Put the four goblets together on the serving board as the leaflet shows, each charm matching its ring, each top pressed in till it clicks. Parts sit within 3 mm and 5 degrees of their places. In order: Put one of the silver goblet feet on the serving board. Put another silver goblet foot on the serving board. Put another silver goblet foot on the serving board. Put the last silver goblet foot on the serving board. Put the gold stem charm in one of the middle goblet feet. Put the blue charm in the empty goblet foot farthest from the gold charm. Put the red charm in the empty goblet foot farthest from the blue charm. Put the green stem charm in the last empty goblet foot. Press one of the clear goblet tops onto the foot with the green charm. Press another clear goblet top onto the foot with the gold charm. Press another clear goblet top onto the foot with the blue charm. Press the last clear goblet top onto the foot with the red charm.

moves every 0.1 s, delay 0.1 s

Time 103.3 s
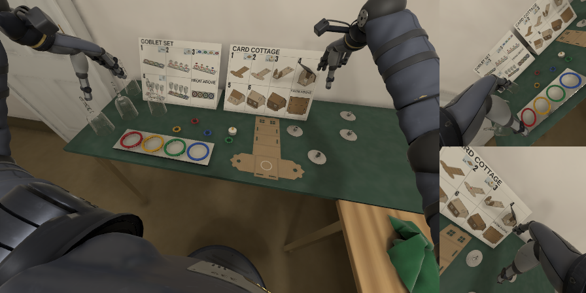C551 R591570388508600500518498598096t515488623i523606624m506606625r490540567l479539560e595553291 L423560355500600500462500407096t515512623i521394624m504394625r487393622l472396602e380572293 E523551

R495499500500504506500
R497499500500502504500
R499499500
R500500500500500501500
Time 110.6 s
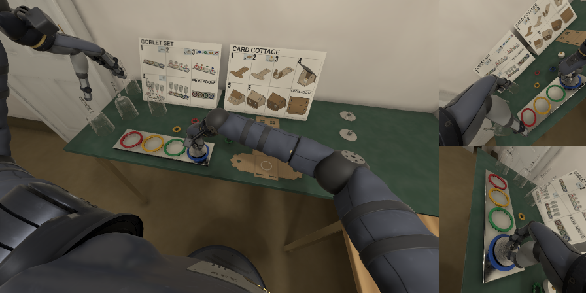C551 R480628354500600500427500569006t515536623i524558625m506558624r490543556l478542551e566575295 L423560355500600500462500407096t515512623i521394624m504394625r487393622l472396602e380572293 E523551

R500506500
R500504500
R501504500
Rt501511496
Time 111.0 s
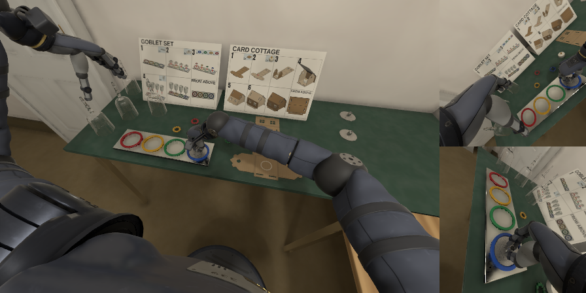C551 R479629354500600500427500569006t515536623i524557624m506558624r490543556l478542551e565576295 L423560355500600500462500407096t515512623i521394624m504394625r487393622l472396602e380572293 E523551

Ri499494498
Rm500495498
Rt501509497i499496499m500496499
R500502500t500503500i499499500m500499500
R500501500t500499500i500501500m500501500
R500500500t500498500i500502500m500502500
R500496500t500497500i500503500m500504500
R499488501t500496500i500504500m500505500
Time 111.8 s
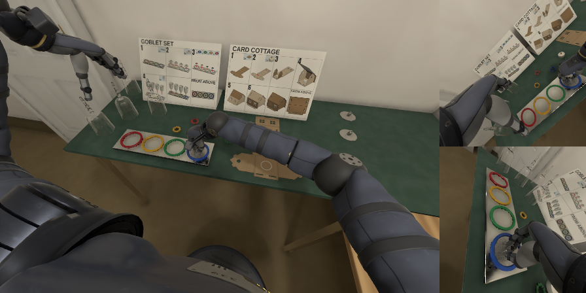C551 R479629354500600500427500569010t515534624i524559625m506559624r490543556l478542551e565576295 L423560355500600500462500407096t515512623i521394624m504394625r487393622l472396602e380572293 E523551

R499481501t500489500i500511500m500511500r500498504l500499504
R500480500m500510501r500499504l500499503
R502483499t500492501i500508501r500498507l501498506
R501489500l500500503
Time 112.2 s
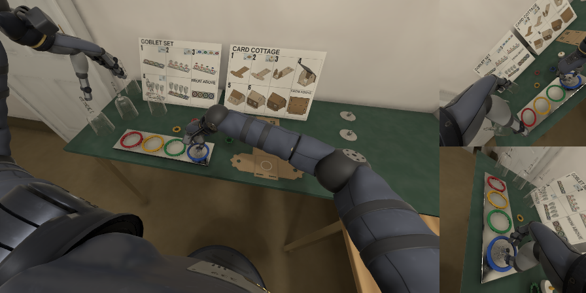C551 R479623354500600500427500569029t515525624i524569625m506570624r490542559l478541554e566573296 L423560355500600500462500407096t515512623i521394624m504394625r487393622l472396602e380572293 E523551

Rr500500503l500500503
Rr500500502l500500502
Rr500500502l501499502
Rl501499502 E498500
Rr500500501 E482500
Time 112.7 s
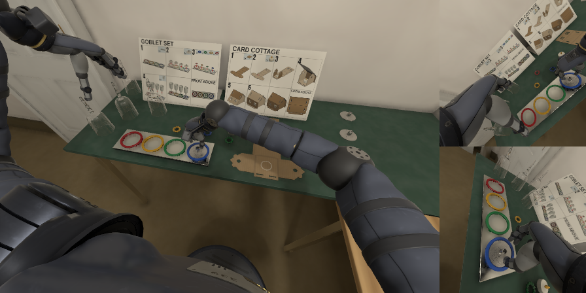C551 R479620354500600500427500569036t515521625i524572626m506572625r490541565l479539559e566572296 L423560355500600500462500407096t515512623i521394624m504394625r487393622l472396602e380572293 E523551

E453500
E419500
E392500
E380500
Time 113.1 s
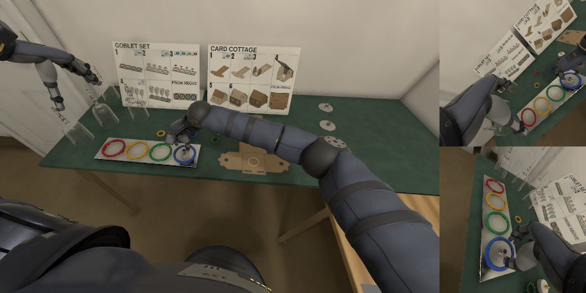C551 R460620349500600500417500556036t515521625i524572626m506572625r490541566l479539560e555572306 L404560340500600500478500402096t515512623i521394624m504394625r487393622l472396602e372572272 E513551

E386500
E409500
E444500
R501500500
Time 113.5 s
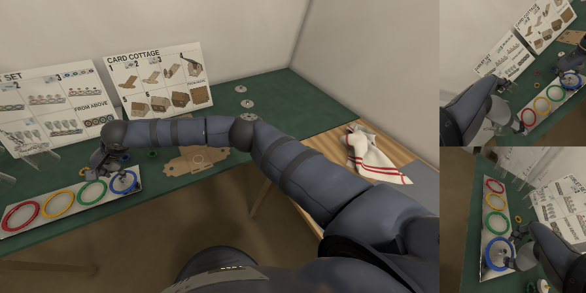C551 R411620315500600500401500511036t515521625i524572626m506572625r490541566l479539560e515572322 L366560281500600500527500404096t515512623i521394624m504394625r487393622l472396602e370572206 E485551

hold
hold
hold
hold
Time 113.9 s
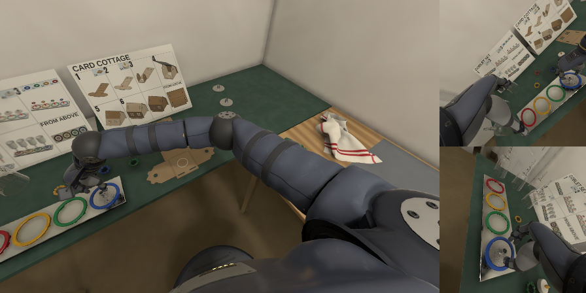C551 R404620306500600500400500501036t515521625i524572626m506572625r490541566l479539560e507572323 L362560268500600500536500407096t515512623i521394624m504394625r487393622l472396602e373572194 E480551

hold
R499491500
R499483500
R500482500
R501485500e500489503
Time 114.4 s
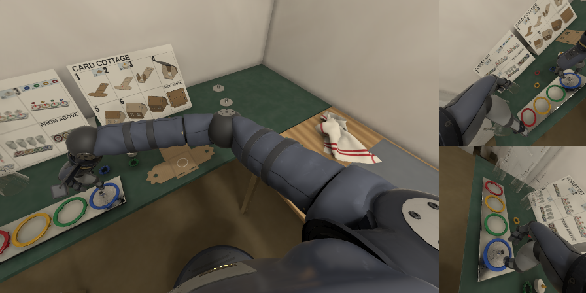C551 R403616306500600500400500501036t515521625i524572626m506572625r490541566l479539560e506570323 L362560268500600500536500407096t515512623i521394624m504394625r487393622l472396602e373572194 E480551

R501491500
hold
hold
hold
B502500506
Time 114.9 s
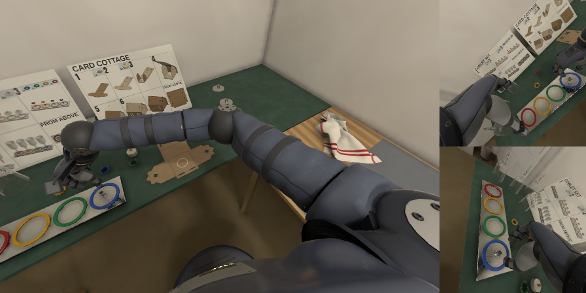C551 R404613306500600500400500501036t515521625i524572626m506572625r490541566l479539560e506567324 L362560268500600500536500407096t515512623i521394624m504394625r487393622l472396602e373572194 E480551

B504500516
B507500528
R499501499 L499500499 B511500539
B514501550
